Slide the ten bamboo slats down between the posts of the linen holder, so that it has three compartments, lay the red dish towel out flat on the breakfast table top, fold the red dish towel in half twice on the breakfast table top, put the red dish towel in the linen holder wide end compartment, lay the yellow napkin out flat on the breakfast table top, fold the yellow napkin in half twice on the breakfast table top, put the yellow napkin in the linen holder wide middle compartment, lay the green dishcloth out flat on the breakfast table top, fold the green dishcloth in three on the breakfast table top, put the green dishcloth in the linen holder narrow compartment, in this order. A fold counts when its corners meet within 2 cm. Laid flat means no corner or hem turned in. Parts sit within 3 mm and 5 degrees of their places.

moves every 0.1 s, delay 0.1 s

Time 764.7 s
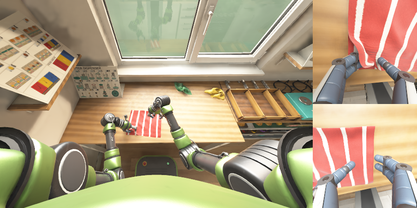C558 R497694343513599500599487499045t500468645i512530646m488530647e544652266 L446709318516599500599484500027t500539646i512495645m488494645e446654236 E500558

R456495537500500503500
R455496531500500503500
R455497524
R455499516501500503500
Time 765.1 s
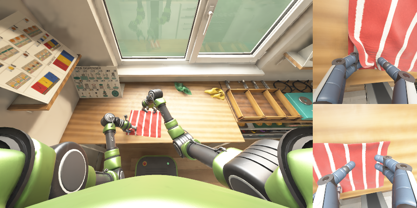C558 R484692354511599500599489500045t500468645i512530646m488530647e536646279 L446709318516599500599484500027t500539646i512495644m488494645e446654236 E500558

R455501510
R455502508
R454502507
R454504506
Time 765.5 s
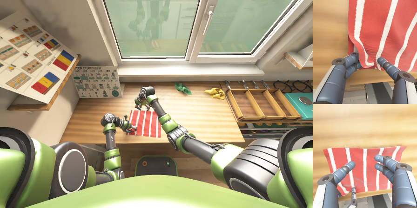C558 R470692359509600500600491499045t500468645i512530646m488530647e528641286 L446709318516599500599484500027t500539646i512495644m488494645e447654236 E500558

R455506505500500501500
R456508502
R458508499
R462508498501500502500
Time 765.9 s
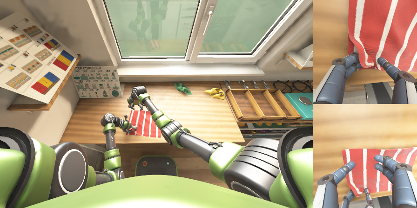C558 R455694361509600500600491500045t500468645i512530646m488530647e520635292 L446709318516599500599484500027t500539646i512495644m488494645e447654236 E500558

R468507498
R479505498
R488502499
hold
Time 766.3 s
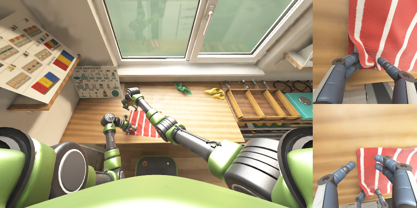C558 R444697361508600500600492499045t500468645i512530646m488530647e513629294 L446709318516599500599484500027t500539646i512495644m488494645e447654236 E500558

hold
hold
L500499499
L499498499
L499495499
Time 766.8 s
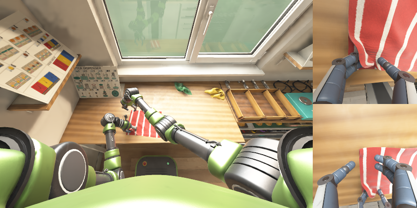C558 R443697361507600500600493499045t500468645i512530646m488530647e512629295 L446709318516599500599484500027t500539646i512495644m488494645e447654236 E500558

L499494499
hold
L501496500
hold
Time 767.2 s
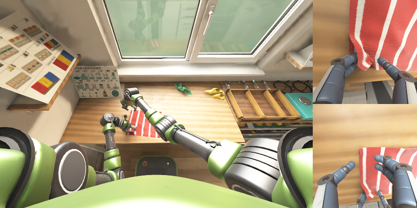C558 R443697360507600500600493499045t500468645i512530646m488530647e512629295 L445708318516599500599484500031t500539646i512491647m488491646e447654236 E500558

hold
L501499499
hold
hold
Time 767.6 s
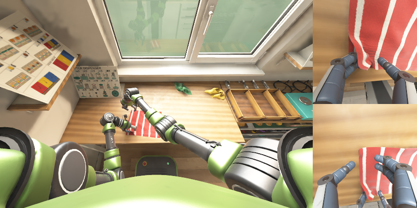C558 R443697360507600500600493499045t500468645i512530646m488530647e512629295 L446707318516599500599484500031t500539646i512491647m488490646e447654236 E500558

hold
hold
L502499498
hold
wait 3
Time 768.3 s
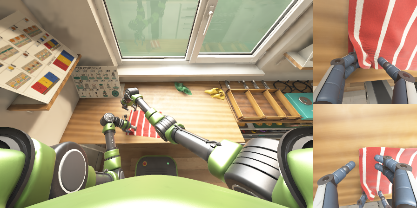C558 R443697360507600500600493499045t500468645i512530646m488530647e512629295 L446707317516599500599484500031t500539646i512491647m488490646e447654235 E500558

hold
Li500489500m500489500
Li500488500m500488500
Li500487501m500487501
Li500486501m500485501
Li500485500m500485500
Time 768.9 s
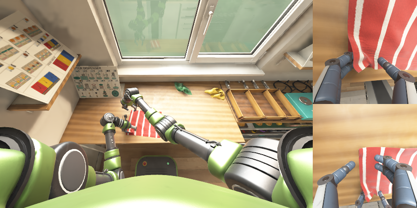C558 R443697360507600500600493499045t500468645i512530646m488530647e512629295 L446707317516599500599484500042t500539646i512480647m488480647e447654235 E500558

Li500486500m500485500
Li500487499m500488499
hold
hold
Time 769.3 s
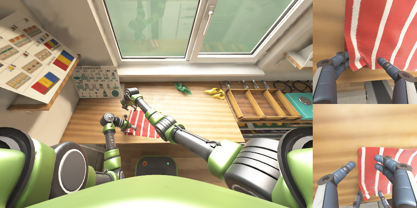C558 R443697360507600500600493499045t500468645i512530646m488530647e512629295 L446707317516599500599484500058t500539646i512465647m488464647e447654235 E500558

R501499499 Li500497500
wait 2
L501496500
L501492500
L502486501
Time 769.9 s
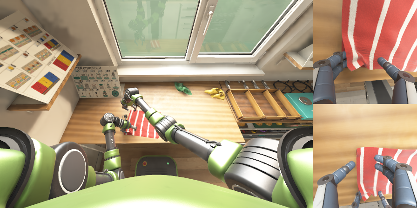C558 R443697360507600500600493499045t500468645i512530646m488530647e512629295 L446707317516599500599484500062t500539646i512460646m488460646e447654235 E500558

L503481501
L503481500
L503484499
L502490499
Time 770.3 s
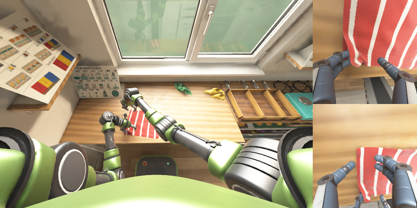C558 R443697360507600500600493499045t500468645i512530646m488530647e512629294 L446702318516599500599484500063t500539646i512459647m488459646e447654236 E500558

hold
hold
hold
hold
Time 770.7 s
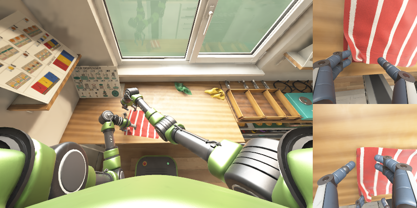C558 R443697360507600500600493499045t500468645i512530646m488530647e512629294 L447700318516599500599484500063t500539646i512459647m488459646e447654236 E500558

L503498499500496502500t500492500i500508500m500509500
L505497500499492504500t500488500i500512500m500512500
L509497501499488506500t500488500i500512500m500512500
L511498502499486507500t500487500i500512500m500512500
L512498503499485507500t500487500i500512500m500512500
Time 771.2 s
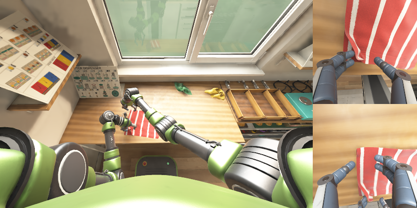C558 R443697360507600500600493499045t500468645i512530646m488530647e512629294 L448699318513599500599487506042t500529646i512469647m488469646e447654234 E500558

L512497504499485507500t500489500i500512500m500512500
L510497504499485507500t500494500i500511500m500511500
L508498502500486507500t500497500i500506500m500505500
L505501501500490505500i500501500
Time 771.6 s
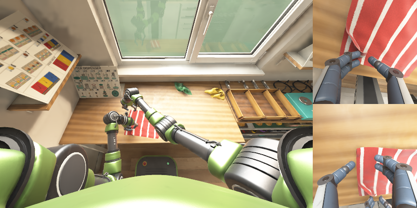C558 R443697360507600500600493499045t500468645i512530646m488530647e512629295 L451699320505600500597496522016t500515646i512483647m488483647e446653231 E500558

L503505500t500495498i500502499m500502499
L502510499t500499500i500502500m500502500
L501515498t500501500
L501518499
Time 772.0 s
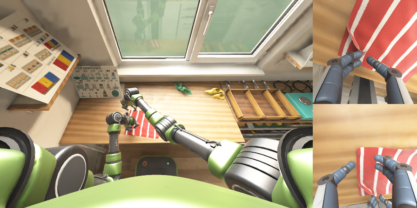C558 R443697360507600500600493499045t500468645i512530646m488530647e512629295 L452700320500600500595500531009t500512645i512486646m488486646e446653229 E500558

L500520499t500501500
L500520499
L500517498
L501511498
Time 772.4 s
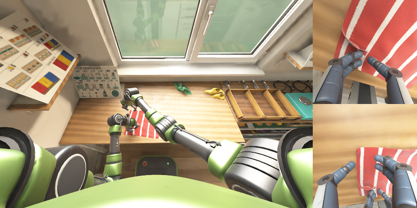C558 R443697360507600500600493499045t500468645i512530646m488530647e512629295 L452706320500600500595500531010t500514645i512487647m488487646e446653229 E500558

hold
hold
L501503499
hold
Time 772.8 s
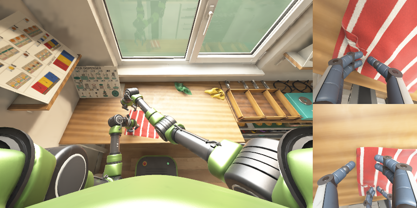C558 R443697361507600500600493499045t500468645i512530646m488530647e512629295 L452708320500600500595500531010t500514645i512487646m488487646e446653229 E500558

Lm500499501
L501500499
L501495499
L502488500
L503480500m500499501
L506474500
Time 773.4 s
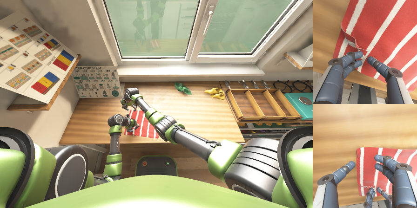C558 R443697361507600500600493499045t500468645i512530646m488530647e512629295 L452707320500600500595500531010t500514645i512487647m488487647e446653229 E500558

L509472500
L511474501
L511479501m500501499
L508485501
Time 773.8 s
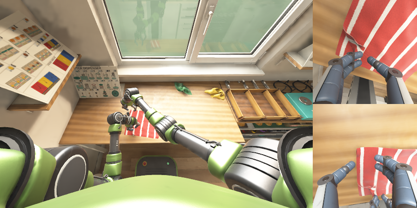C558 R443697360507600500600493499045t500468645i512530646m488530647e512629295 L454699320500600500595500531010t500514645i512487647m488486647e445653229 E500558

L505491501
hold
hold
hold
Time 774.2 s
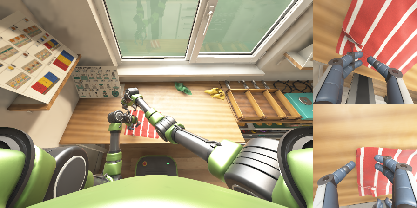C558 R443697360507600500600493499045t500468645i512530646m488530647e512629295 L456696321500600500595500531010t500514645i512487647m488487646e445653230 E500558

hold
L496499500500497500500t500509500i500492500m500491500
L491499501499494501500t500517500i500483500m500483500
L483500502499489501500t500523500i500476500m500476500
L477501503499485502500t500526500i500473500m500473500
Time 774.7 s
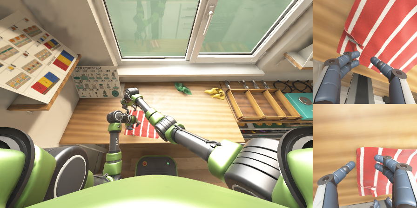C558 R443697360507600500600493499045t500468645i512530646m488530647e512629295 L454696321500600499594500534032t500526646i512476647m488476646e445653230 E500558

L474501503499482502500t500520500i500480500m500480500
L475501503499481503500m500488500
L477502503499481503500
L480503503499481503500
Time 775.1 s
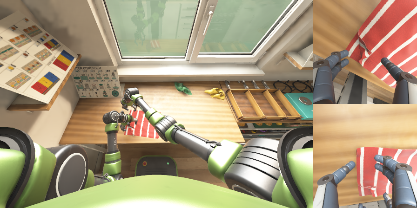C558 R443697360507600500600493499045t500468645i512530646m488530647e512629295 L446696322498600498586502551078t500549646i512453647m488453647e446653230 E500558

L483504502499481502500
L486504500499481502500
L490505500499482502500
L494506499499484502500
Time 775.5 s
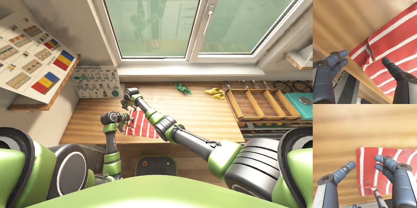C558 R443697360507600500600493499045t500468645i512530646m488530647e512629294 L440698323497600496573505568080t500549646i512453647m488453647e447653230 E500558

L497508499499489502500
L498512499
L500516499
L500520499
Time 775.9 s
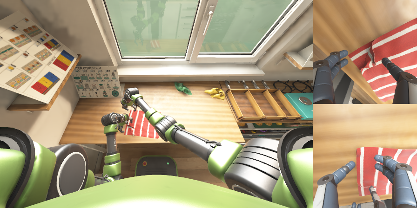C558 R443697360507600500600493499045t500468645i512530646m488530647e512629295 L439701323496600494565507576080t500549646i512453647m488453647e447653229 E500558

L501519499
L500516499
hold
L500505498
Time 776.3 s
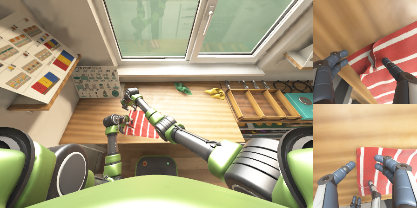C558 R443697360507600500600493499045t500468645i512530646m488530647e512629295 L439707323496600494565507576080t500549646i512453647m488453647e447653228 E500558

hold
L501500499
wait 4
L501499500
hold
hold
hold
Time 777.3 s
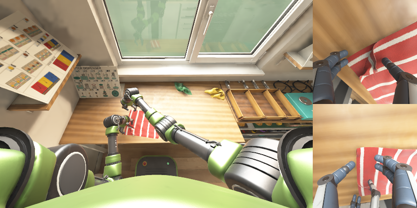C558 R443697360507600500600493499045t500468645i512530646m488530647e512629295 L439707323496600494565507576080t500549646i512453647m488453647e447653228 E500558

R501503499500500501500
R500509499500500502500 L501498499
R499516498500500503500
R497521498500500505500 L501497500
R496522498500500506500
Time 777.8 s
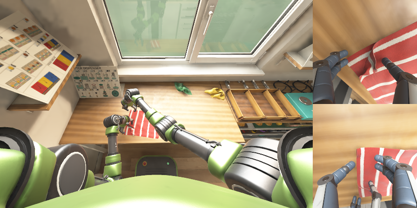C558 R443699360506600500600494499045t500468645i512530646m488530647e513629295 L439707323496600494565507576080t500549646i512453647m488453647e447653228 E500558

R496521498500500506500
R498514499
R499508499
L501499499
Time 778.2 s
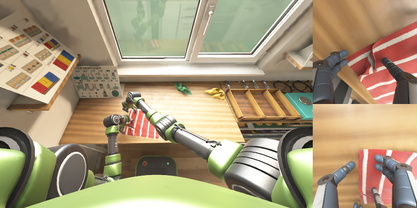C558 R441706360500600500600500500045t500468645i512530646m488530647e513628295 L439707323496600494565507576080t500549646i512453647m488453647e447653228 E500558

hold
hold
hold
R501502498500500502500 L501499498t500492500i500507500m500508500
R501505498500500504500 Lt500489500i500511500m500512500
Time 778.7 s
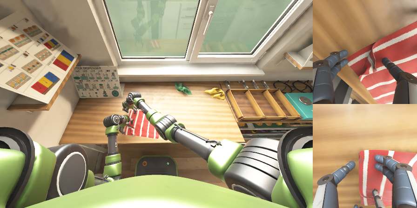C558 R441707360499600500600501500045t500468645i512530646m488530647e512628296 L439707323496600494565507576079t500549646i512453647m488453647e447653228 E500558

R501505498500500504500 L500499496t500489500i500511500m500512500
R500503498 L499499495t500488500i500512500m500512500
R500501498500500502500 L499499492t500488500i500512500m500512500
L499499491t500488500i500513500m500512500
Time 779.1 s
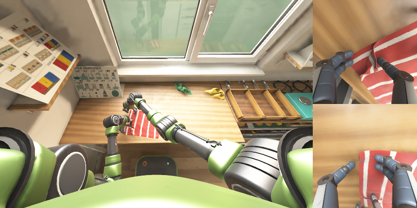C558 R441708360496600500600504500045t500468645i512531646m488531647e513629295 L438707322496600494565507576051t500535646i512466647m488467647e447653228 E500558

L499499490t500487500i500513500m500512500
L499499489t500495499i500504499m500503499
L500499489t500486495i500511496m500511497
L500500489t500496499i500504499m500503499
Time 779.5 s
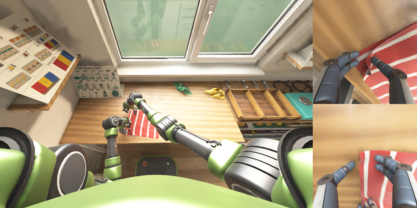C558 R441708360495600500600505500045t500468645i512531646m488531646e513629296 L438707319496600494565507576027t500522645i512478647m488478646e448652225 E500558

Ri500500501 L500500490t500488496i500510497m500509497
L500500491500502500500t500483493i500514495m500514495
L499499491i500514495
Rm500499500 L499499492500503500500t500510505i500493504m500494504
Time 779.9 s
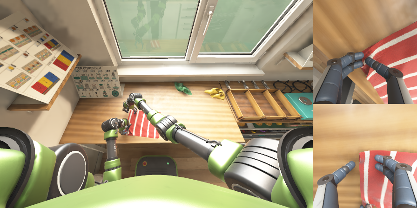C558 R441708360495600500600505500045t500468645i512531647m488531646e513629296 L438707317496600494565507576000t500505639i512492642m488491642e449652223 E500558

L498499492500503500500i500488505m500489505
L497499493500503500500t500514506
Rm500498500 L497500493500503500500
L496500494500503500500
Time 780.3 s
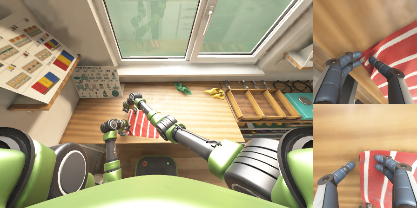C558 R441708360495600500600505500045t500468645i512531647m488531646e513629296 L437707314496600495567507573018t500518645i512483646m488483646e450651221 E500558

Ri500499500 L496500493500503500500
L496499492
L497499492500502500500
L497499494500502501500
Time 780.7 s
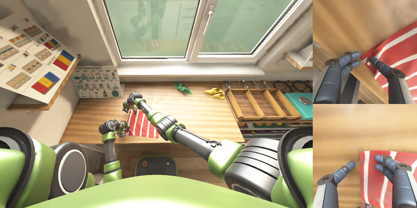C558 R441708360495600500600505500045t500468645i512530647m488530646e513629296 L435707312496600495570507571020t500519646i512482646m488482646e451651220 E500558

L498499496
hold
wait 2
Rm500499501 L500502498
L499504497
